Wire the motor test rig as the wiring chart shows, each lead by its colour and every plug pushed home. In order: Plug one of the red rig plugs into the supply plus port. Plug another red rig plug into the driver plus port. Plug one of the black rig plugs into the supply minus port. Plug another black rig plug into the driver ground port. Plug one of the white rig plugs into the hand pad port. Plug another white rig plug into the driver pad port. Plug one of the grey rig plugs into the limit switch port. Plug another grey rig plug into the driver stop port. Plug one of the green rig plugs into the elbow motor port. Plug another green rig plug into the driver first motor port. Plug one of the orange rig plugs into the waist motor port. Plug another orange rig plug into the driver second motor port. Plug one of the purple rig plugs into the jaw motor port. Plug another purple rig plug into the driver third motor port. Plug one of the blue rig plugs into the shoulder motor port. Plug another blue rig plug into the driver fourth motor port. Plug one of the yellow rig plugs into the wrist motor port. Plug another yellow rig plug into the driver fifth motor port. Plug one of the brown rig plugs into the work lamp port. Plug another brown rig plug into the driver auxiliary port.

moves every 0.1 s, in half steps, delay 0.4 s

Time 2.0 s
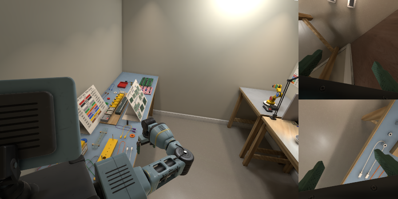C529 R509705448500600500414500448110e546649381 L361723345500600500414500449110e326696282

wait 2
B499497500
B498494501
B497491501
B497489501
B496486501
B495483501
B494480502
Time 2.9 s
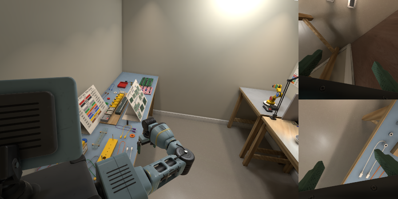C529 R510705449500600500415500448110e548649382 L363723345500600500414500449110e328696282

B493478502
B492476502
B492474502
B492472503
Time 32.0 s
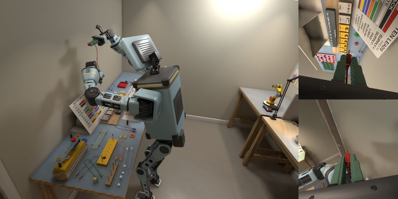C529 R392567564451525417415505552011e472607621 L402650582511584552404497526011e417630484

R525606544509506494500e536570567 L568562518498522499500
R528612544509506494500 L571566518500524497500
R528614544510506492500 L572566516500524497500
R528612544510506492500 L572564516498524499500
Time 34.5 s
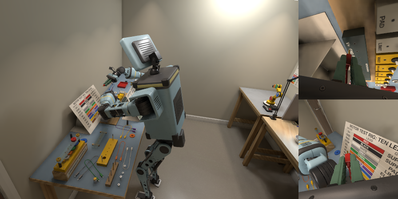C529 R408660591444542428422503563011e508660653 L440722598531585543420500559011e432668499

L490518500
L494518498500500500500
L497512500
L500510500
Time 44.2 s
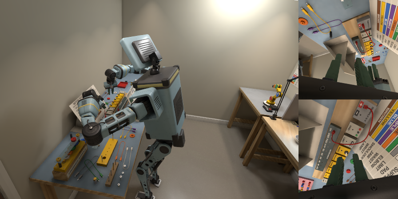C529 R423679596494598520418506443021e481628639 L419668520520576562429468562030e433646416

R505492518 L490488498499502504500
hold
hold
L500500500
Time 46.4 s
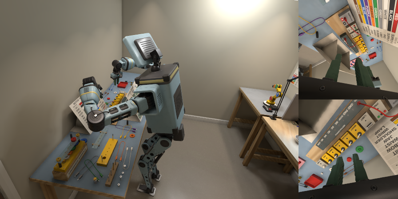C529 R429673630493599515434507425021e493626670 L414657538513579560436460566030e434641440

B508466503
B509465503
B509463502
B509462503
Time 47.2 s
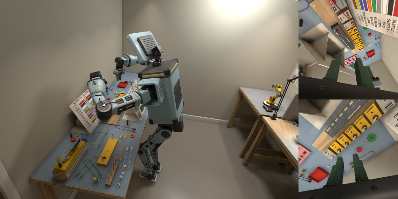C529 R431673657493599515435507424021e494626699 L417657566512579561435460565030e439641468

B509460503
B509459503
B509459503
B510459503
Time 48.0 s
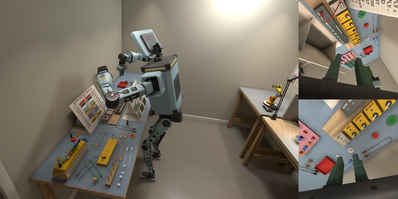C529 R433673691493599515436507423021e496626734 L421657599511579561434460563030e445641502

B509462503
B509463502
B508464502
B508465503
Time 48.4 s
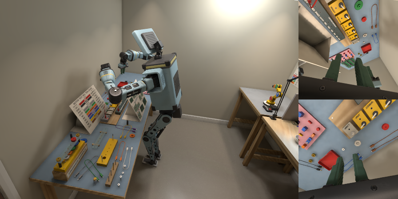C529 R434673708493599515437507422021e496626751 L423657616510579561433460563030e448641518

B508466503
B508467502
B507469502
B507471502
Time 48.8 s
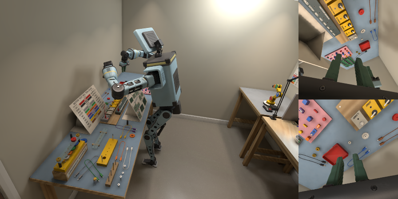C529 R434673723493599515438507422021e496626767 L424657631510579561433460562030e450641534

B506472502
B506473502
B506476502
B505478502
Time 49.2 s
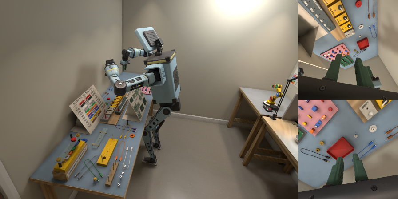C529 R435673737493599515438507422021e496626780 L425657645509579561432460562030e451641547

B505480502
B504482501
B504483501
B503485501
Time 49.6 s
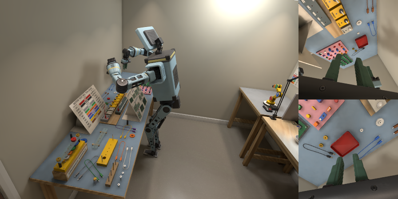C529 R435673748492599514439507421021e496626791 L426657655509579561432460561030e453641558

B503488501
B502491501
B502493501
B501495500
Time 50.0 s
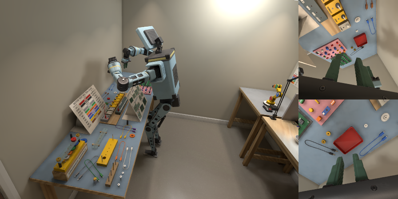C529 R435673755492599515439507421021e496626799 L427657663509579561432460561030e454641565

hold
hold
hold
hold
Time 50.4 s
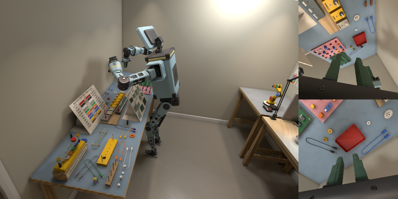C529 R435673759492599514439507421021e496626802 L427657666509579561431460561030e454641568

hold
hold
R499510512498494499509
R497524525498486499500
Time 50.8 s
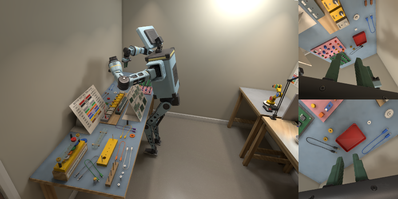C529 R435673759492599515439507421021e496626802 L427657666509579561432460561030e454641568

R493544544498478496500
R492558560496470495500
R491570572496462495500
R490576581496458495500
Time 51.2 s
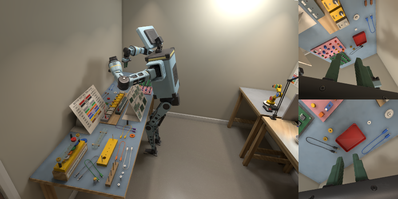C529 R435674761492599514442507419021e498627803 L427657667509579561432460561030e454641568

R490578584495456494500
R490580584495456494500e521526512
R490580584496456495500
R490582584496456495500
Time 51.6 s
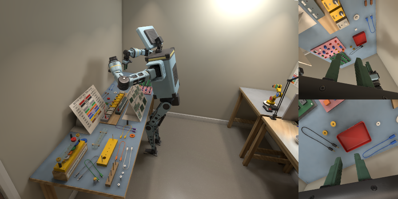C529 R433687774493599509463506407030e504634808 L427657667509579561432460561030e454641568

R491582582496456495500
R489582575496460495500
R489580558498468496500
R490574539500476497500
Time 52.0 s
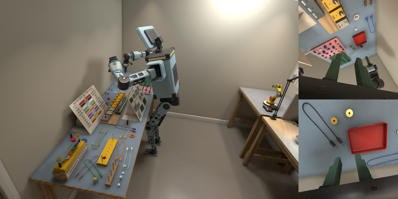C529 R431705792496600504495503400030e507640810 L427657667509579561432460561030e454641568

R491556520501486498500
R493540507500494500500
R494520501
hold
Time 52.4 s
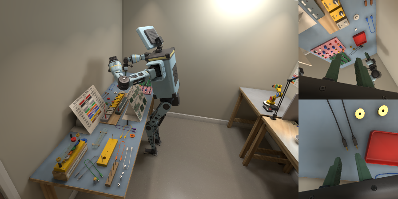C529 R429722807499600500522500402030e503649805 L427657667509579561432460561030e454641568

hold
hold
hold
hold
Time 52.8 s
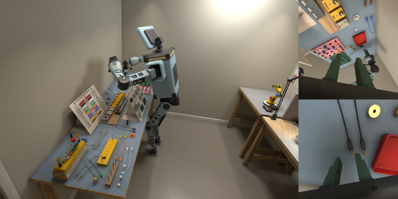C529 R428730809500600500526500403030e501652802 L427657667509579561432460561030e454641568

R501500498
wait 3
R501512496500500500497
R500526493500498500500
R501540491e489514488
R500546493500498500500
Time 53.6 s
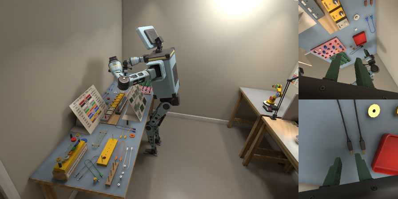C529 R428730808500600500526500403030e502652803 L427657667509579561432460561030e454641568

R500542493500498500500
R501536496
R498524499
R500514500500500500473
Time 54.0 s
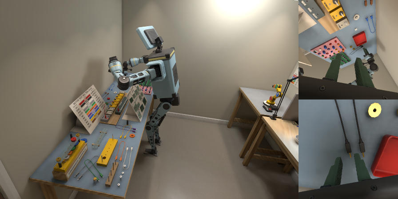C529 R429736807500600500527500404027e500655800 L427657667509579561432460561030e454641568

hold
hold
hold
R500498500
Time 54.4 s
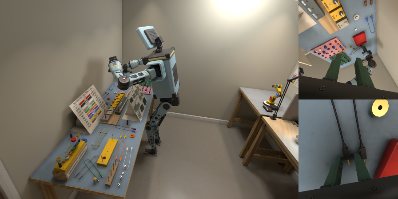C529 R428743806500600500528500404027e499658797 L427657667509579561432460561030e454641568

R500484500 L500498507500502503500
R500466500 L500494514499502504500
R499438502 L500488524499504509500
R497414500497502500500 L501484533498506513500
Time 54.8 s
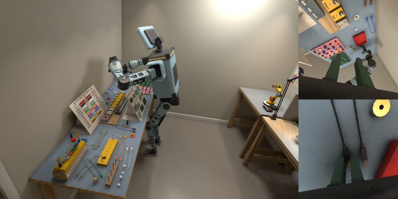C529 R429743806500600500528500404011e499658797 L427657667509579561432460561030e454641568

R498394503492508501500e516448533 L501478540497508518500
R498388503484514501500e515448528 L502474543499510522500
R492382504474524502500e512454521 L502470543500510524500
R488382506466532503500e508462516 L502466543498510528500
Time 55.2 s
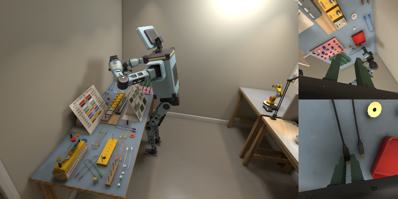C529 R428730806499600499527499404011e502652803 L427655671506580560436456563030e451640572

R487384508460536504500e508466513 L501466540498512528500
R486382510459536506500e506466509 L501462540498512528500
R484380508459538506500e503468507 L501464540496512529500
R483378507459538506500e500468503 L501462540498512530500
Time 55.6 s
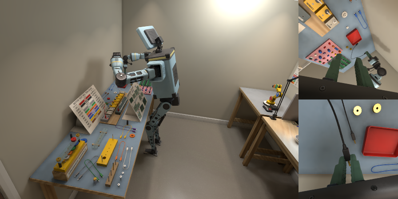C529 R427706807496598482511483402011e505642808 L427649681496580559450447568030e445637580

R484382508458538504500e499470502 L501464540499512529500
R483380510459538506500e500468503 L501462540499512529500
R484384501461536507500e508472510 L502462543497512532500
R487384491463532508500 L501456547497512535500
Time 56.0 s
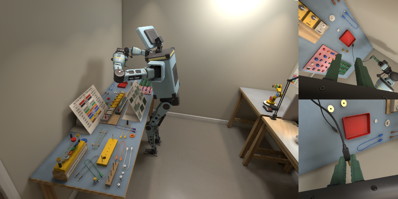C529 R423680809483589457486454412011e506635809 L427641689484580558469440573030e441632588

R492394470468526511500 L504450554496514537500
R495400448471522514500 L503444558496518541500
R499406428474518516500 L504438564497520547500
R502408418477516518500e555502526 L503434568497520549500
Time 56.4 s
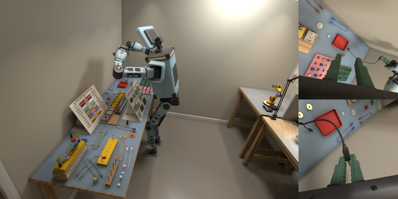C529 R420654809465572440468430436011e508629811 L428632699471575559490436576030e438626597

R503410412479516519500e548498522 L505434569497520549500
R505410413476514520500e537498517 L506434571497520549500
R504410415476514520500 L506432571497520549500
R503412416477514518500 L505434569497520549500
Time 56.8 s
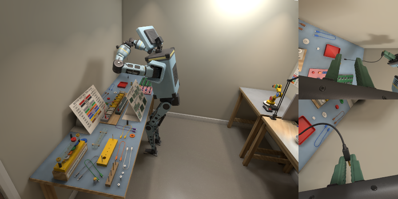C529 R419633795449555434469417455011e518629817 L428619712456565562522441577030e437616610

R504406415479514519500 L508430569497520549500
R504410415479514519500 L508432569497520549500
R505416423480514518500 L508438565497518547500
R506426433481512516500e501472498 L508446557498516540500
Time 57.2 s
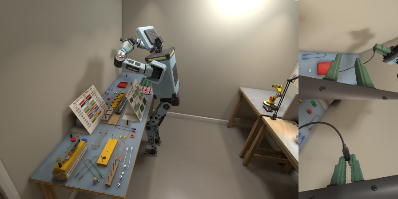C529 R420614777435536433477407473011e525628819 L429605728445548568553457573030e438607622

R504444449486508512500e501476498 L507458542499512529500
R501464467490504508500 L503474527499508519500
R500484483495502504500 L501488513500504510500
hold
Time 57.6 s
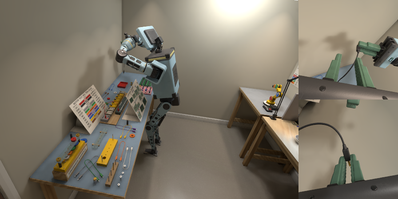C529 R421596760425517436487402488011e525624819 L431592742442531575573481565030e441600631

hold
hold
hold
hold
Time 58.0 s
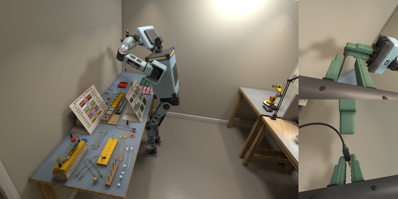C529 R421591756423512438491401493011e524622819 L432588745442526577577488562030e442599634

hold
hold
hold
hold
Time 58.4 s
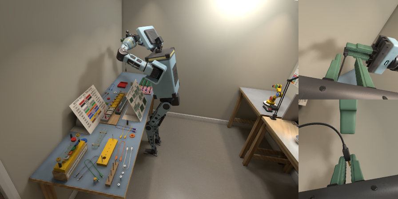C529 R421591756423512438491401493011e524622819 L432588745442526577577488562030e442599633

L493502507
L485506514
L479510522501502498500
L474510526504502498500
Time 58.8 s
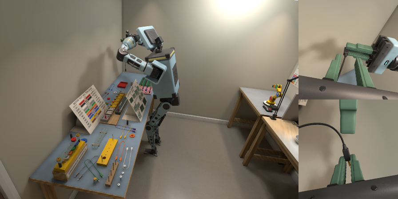C529 R421591756423512438491401493011e524622819 L432588745442526577577488562030e442599633

L474510526
L479508522
L486506512
L493504507501498498470
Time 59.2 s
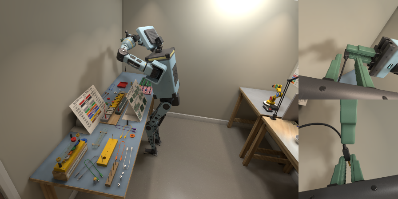C529 R421591756423512438491401493011e524622819 L427590750443525578577486562030e442601636

hold
L499500502500500500500
L500500500
R500500500500500500521
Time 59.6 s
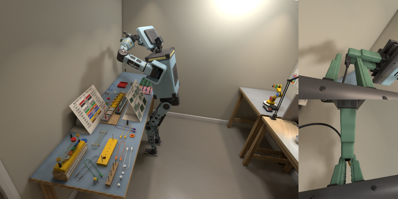C529 R421591756423512438491401493011e524622819 L424591753442525578577485562025e442602639

hold
hold
hold
R502500501
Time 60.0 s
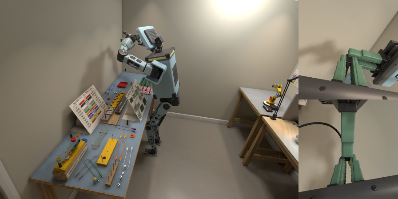C529 R421591756423512438491401493016e524622819 L424591753442525578577485562011e442602639

R510500507
R521498515501500498500
R537502524506498499500
R552512527510496500500
R562536519523492499500
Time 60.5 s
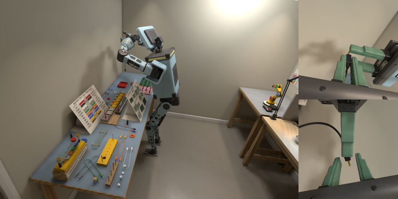C529 R422591756423512438491401493032e525622819 L424591753442525578577485562011e442602639

R567558506534488500500
R567580488544484499500
R567592478553482498500
R567598474557480499500e538496505
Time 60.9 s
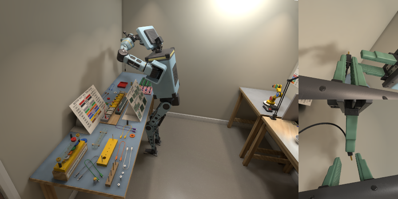C529 R431593761424516437491401487032e534624822 L424591753442525578577485562011e442603639

R566600476557480499500
R562598478557480499500
R553598476558480497500
R532598471557480496500 L500500500
